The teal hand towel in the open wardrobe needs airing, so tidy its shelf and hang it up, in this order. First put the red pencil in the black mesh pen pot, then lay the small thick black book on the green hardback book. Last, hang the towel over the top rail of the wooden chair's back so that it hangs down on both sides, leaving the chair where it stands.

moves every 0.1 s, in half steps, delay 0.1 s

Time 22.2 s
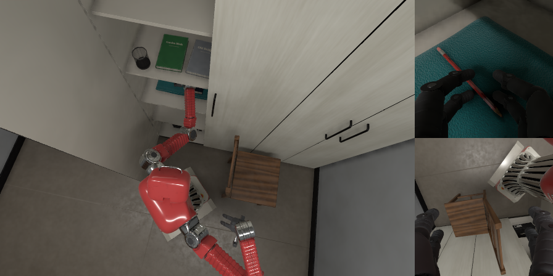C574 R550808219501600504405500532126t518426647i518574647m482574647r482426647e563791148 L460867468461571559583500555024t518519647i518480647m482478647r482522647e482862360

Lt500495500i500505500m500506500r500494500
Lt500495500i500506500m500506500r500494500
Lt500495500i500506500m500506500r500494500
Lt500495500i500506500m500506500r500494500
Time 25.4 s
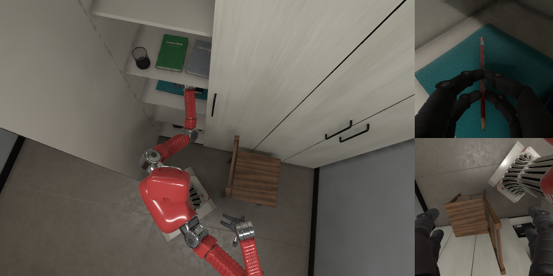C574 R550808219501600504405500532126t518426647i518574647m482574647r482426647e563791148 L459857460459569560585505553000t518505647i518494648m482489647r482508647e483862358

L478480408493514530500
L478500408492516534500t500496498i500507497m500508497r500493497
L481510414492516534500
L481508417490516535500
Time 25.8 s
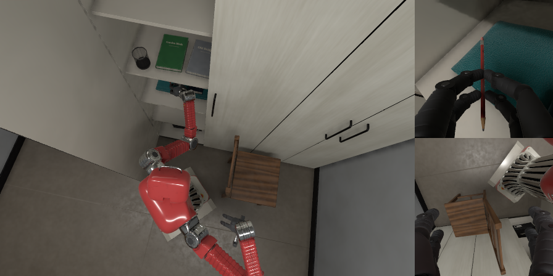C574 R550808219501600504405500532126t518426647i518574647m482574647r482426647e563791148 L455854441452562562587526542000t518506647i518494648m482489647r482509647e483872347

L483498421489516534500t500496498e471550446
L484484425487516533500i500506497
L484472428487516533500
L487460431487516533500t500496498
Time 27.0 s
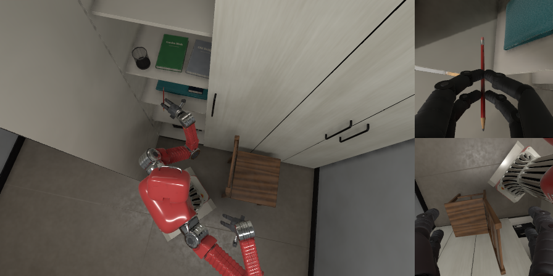C574 R550808219501600504405500532126t518426647i518574647m482574647r482426647e563791148 L447823398438542566553585495000t518506646i518494647m482489647r482509647e487877333

L491400452482512530500
L491402458483512531500i500504498e543426531
L490402462483514531500e540422528
L487402468482514533500
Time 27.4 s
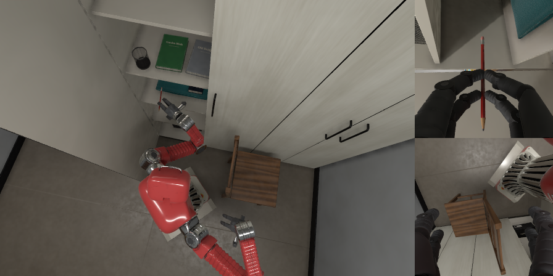C574 R550808219501600504405500532126t518426647i518574647m482574647r482426647e563791148 L445802388436537567531592479000t518507646i518494647m482489647r482509647e498862339

L487404473483516531500t500497499
L489406477483516531500
L486406483486518531500
L484410490486518531500t500498498e521414510
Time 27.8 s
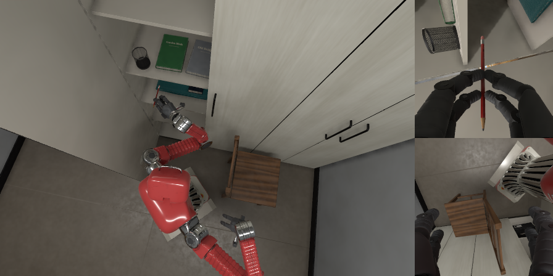C574 R550808219501600504405500532126t518426647i518574647m482574647r482426647e563791148 L443782383437532571506593464000t518507646i518494647m482489647r482509647e506842343

L483412494486518531500e514416514
L483414500487520530500e504416521
L482416504487522530500e500414517
L479418510487522530500t500497499
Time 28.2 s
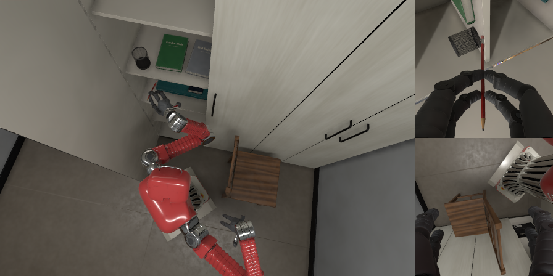C574 R551808219501600504405500532126t518426647i518574647m482574647r482426647e563791148 L440763382442526577480588456000t518507645i518494646m482489647r482509647e510823346

L479420516489522528500
L480422520489522528500
L479424524489522528500
L478430528489522528500
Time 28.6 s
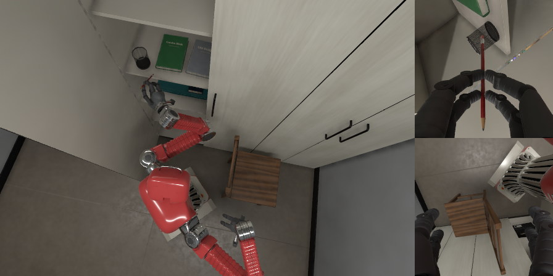C574 R551808219501600504405500532126t518426647i518574647m482574647r482426647e563791148 L436746387450522584455576453000t518507646i518494646m482489647r482509647e509804346

L476436530489524528500
L478442531487524527500
L479446533487522527500
L479452535489524528500e476438496
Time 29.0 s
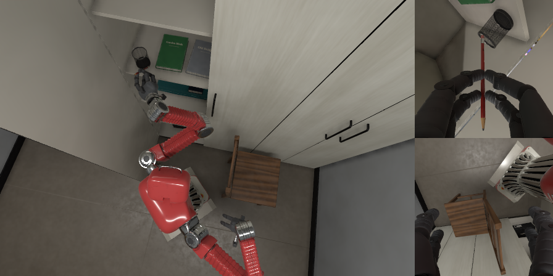C574 R550808219501600504405500532126t518426647i518574647m482574647r482426647e563791148 L432733394461521590433560456000t518507646i518494646m482489647r482509647e505787346

L479460538489524528500
L479466541487522527500
L478474543487522527500i500503498
L478482545487522527500t500498499
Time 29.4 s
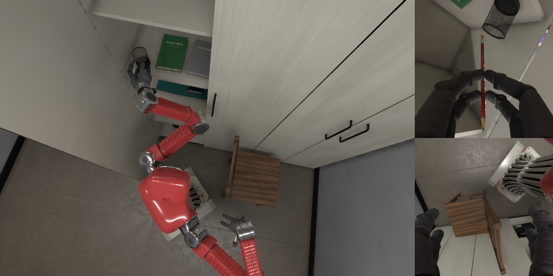C574 R550808219501600504405500532126t518426647i518574647m482574647r482426647e563791148 L428725403472523593416540465000t518507646i518494646m482489647r482509647e499774347

L478486545487522527500
L479492547487522527500
L479500550487520527500
L482506550487520527500
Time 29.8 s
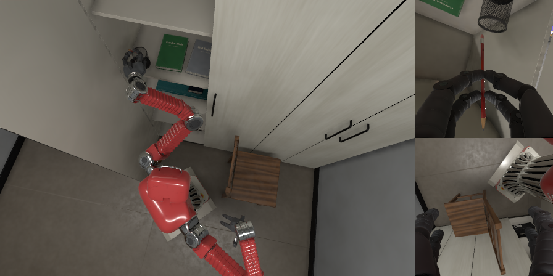C574 R550808219501600504405500532126t518426647i518574647m482574647r482426647e563791148 L424724415483529594404515478000t518507646i518494646m482489647r482509647e489765352

L483510545489518523500
L486510534492514517500
L490508524494510511500
L494504511497504506500
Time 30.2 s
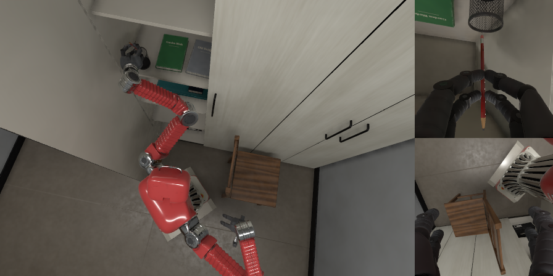C574 R550808219501600504405500532126t518426647i518574647m482574647r482426647e563791148 L421726422489533594401502488000t518507646i518494646m482489647r482509647e485764355

hold
hold
L499498499500500500500
hold
L497500500
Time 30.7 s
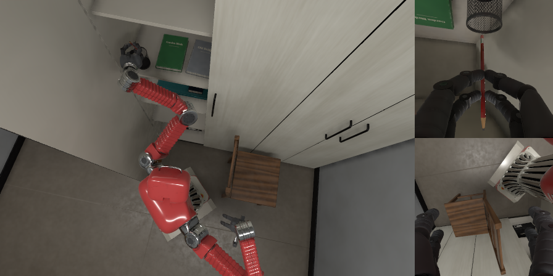C574 R550808219501600504405500532126t518426647i518574647m482574647r482426647e563791148 L421727423489534593401500489000t518507646i518494646m482489647r482509647e484764356

L496512507494500500500
L494528514490500499500
L493542521489500497500
L493546524487500499500
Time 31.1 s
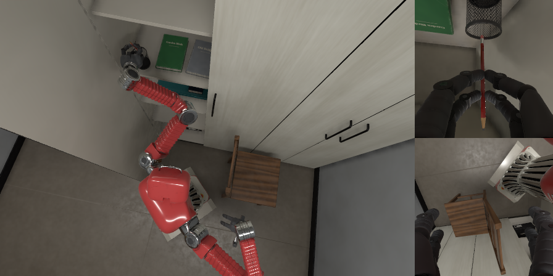C574 R550808219501600504405500532126t518426647i518574647m482574647r482426647e563791148 L420731425490538592401500489000t518507646i518494646m482489647r482509647e484765357

L493548524486500500500
L492546523487500499500
L492548523486500497500
L494546523486500497500e497512511
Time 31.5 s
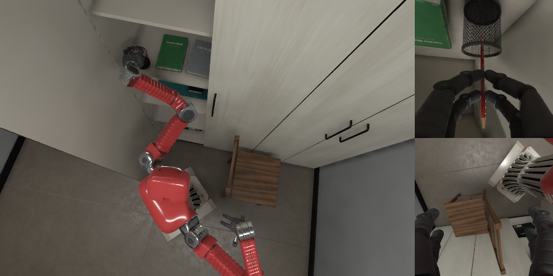C574 R550808219501600504405500532126t518426647i518574647m482574647r482426647e563791148 L419742431490547588401500489000t518507646i518494646m482489647r482509647e483768361

L494538520489500497500t500497499
L494526514492500500500i500504499
L496512507
L499504501
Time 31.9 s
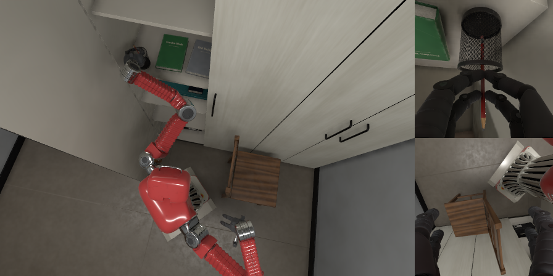C574 R550808219501600504405500532126t518426647i518574647m482574647r482426647e563791148 L418750434490554584401499489000t518507646i518494646m482489647r482509647e482771364

Lt500498499
hold
hold
Li500503498
Lt500504500i500497500m500502498r500498498
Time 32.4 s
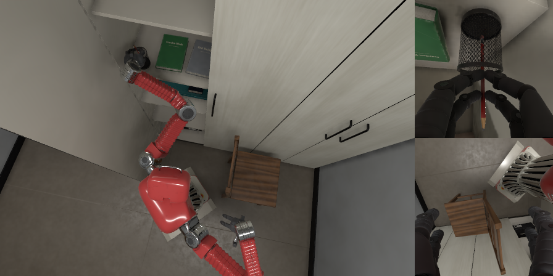C574 R550808219501600504405500532126t518426647i518574647m482574647r482426647e563791148 L418751434490554583401499489000t518507646i518494646m482489647r482509647e483771364

Lt500515501i500485501m500492499r500509499
Lt500521501i500477501m500486499r500516499
Lm500485500r500516500
Li500489500m500490500
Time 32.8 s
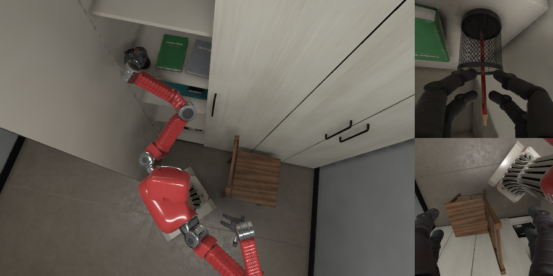C574 R550808219501600504405500532126t518426647i518574647m482574647r482426647e563791148 L418751434490554583401499489030t518524647i518478647m482480646r482519646e483771364

Lt500502500i500497500m500496500
Lt500499500
hold
Li500501500
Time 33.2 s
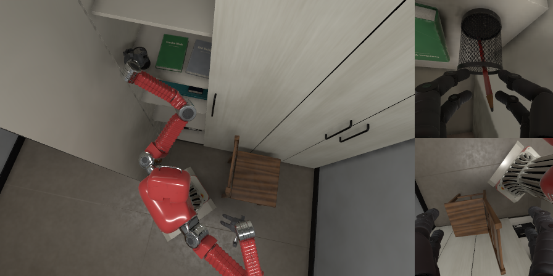C574 R550808219501600504405500532126t518426647i518574647m482574647r482426647e563791148 L418751434490554584401499489040t518528647i518472647m482474646r482526647e483771364

hold
Lt500499500
Li500501499
L499496496t500501500i500499499m500498500r500502500
L500482483t500505500i500495500m500494500r500506500
L505468466500498497500t500509500i500491500m500491500r500509500
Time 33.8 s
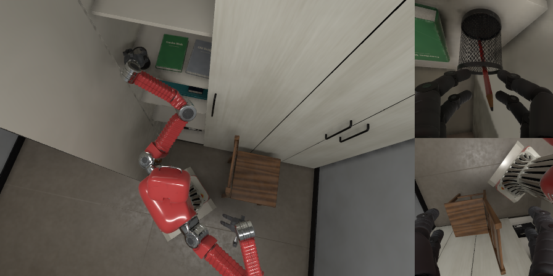C574 R550808219501600504405500532126t518426647i518574647m482574647r482426647e563791148 L418750434490554583401499489039t518527647i518473646m482473646r482527647e483771364

L515454445500496497500t500510500i500489500m500489500r500511500
L528448429501494496500t500511500i500489500m500488500r500511500
L545454421504488490500t500511500i500489500m500488500r500511500e538488450
L555468422506482486500t500511500i500489500m500488500r500512500e556496432
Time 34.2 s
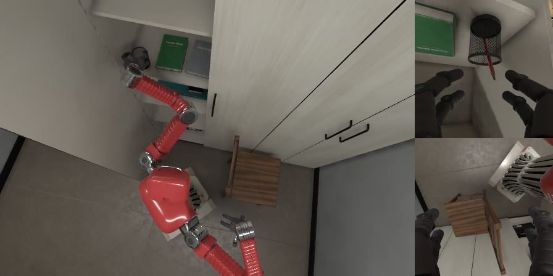C574 R550808219501600504405500532126t518426647i518574647m482574647r482426647e563791148 L423741421489554584401503485064t518540647i518460647m482460647r482540647e485767359

L553488429506478480500t500511500i500488500m500489500r500512500e556508437
L542502438507476476500t500511500i500488500m500489500r500512500e546520456
L531514446504476473500t500511500i500488500m500489500r500511500
L527518450504478473500t500511500i500489500m500488500r500511500
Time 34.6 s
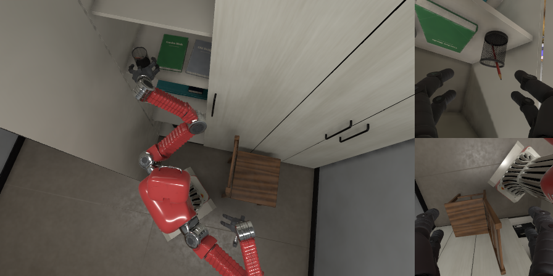C574 R550808219501600504405500532126t518426647i518574647m482574647r482426647e563791148 L434739406483552584407519469093t518554647i518446647m482446647r482554647e496769346

L525520452506478472500t500511500i500489500m500488500r500511500
L524522456506478472500t500510500i500489500m500489500r500511500
L522526460504478470500t500510500i500489500m500489500r500511500
L522528463507478470500
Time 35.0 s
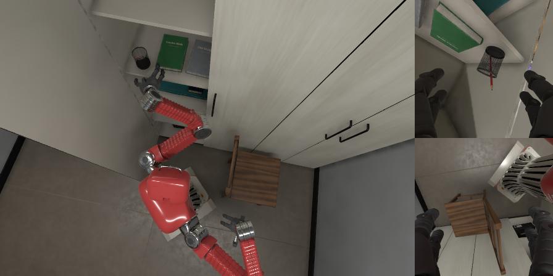C574 R550808219501600504405500532126t518426647i518574647m482574647r482426647e563791148 L439745396480552583419539456122t518569647i518431647m482431647r482569647e503775341

L524532465507478470500
L525534469507480470500i500499500r500501500
L527536473508480472500
L527538476510480470500
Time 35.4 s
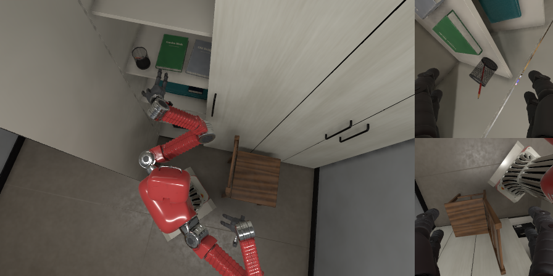C574 R550808219501600504405500532126t518426647i518574647m482574647r482426647e563791148 L445752389478552583438558447126t518574647i518426647m482426647r482574647e508783337

L528542474510480470500e520560497
Re501502501 L528542477510480470500e514564506
L527542481510480470500
L530544481511480472500
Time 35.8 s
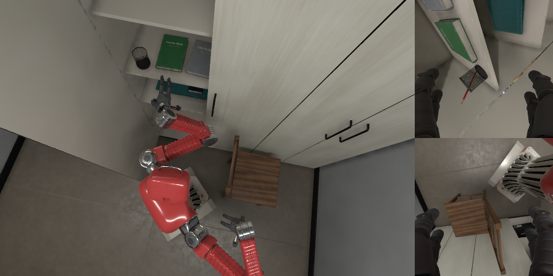C574 R550808219501600504405500532126t518426647i518574647m482574647r482426647e563791148 L451761384477550583461574445126t518574647i518426647m482426647r482574647e513796336

L530546481511482472500
L530546484510482470500
L530548490510480470500
L530550493510480470500
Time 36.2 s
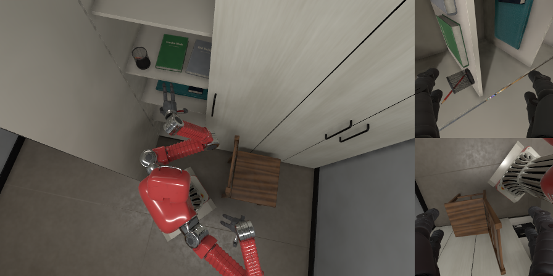C574 R550808219501600504405500532126t518426647i518574647m482574647r482426647e563791148 L458772381475548584487584448126t518574647i518426647m482426647r482574647e516810333

L530552496510482470500
L530554498510482467500e493576493
L527554504508482469500
L527558507508482469500
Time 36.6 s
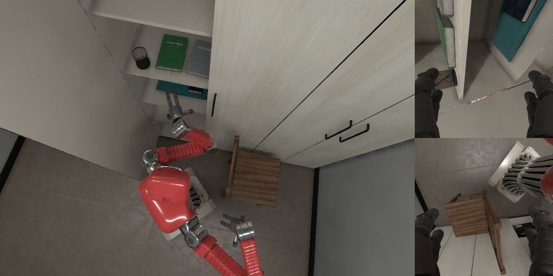C574 R550808219501600504405500532126t518426647i518574647m482574647r482426647e563791148 L464784380474548584514588454126t518574647i518426647m482426647r482574647e515827330

L528558511508484469500
L528560514508484466500
L527560521507484467500
L526562525507484467500e472572489
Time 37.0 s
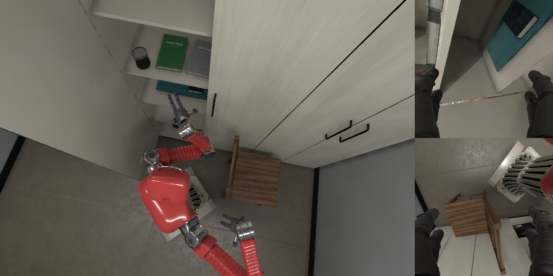C574 R550808219501600504405500532126t518426647i518574647m482574647r482426647e563791148 L471797383475548584540584463126t518574647i518426647m482426647r482574647e512844327

L526566528508484466500e467574487
L527568532507486465500e466570483
L527568538505486466500
L524568544504486465500
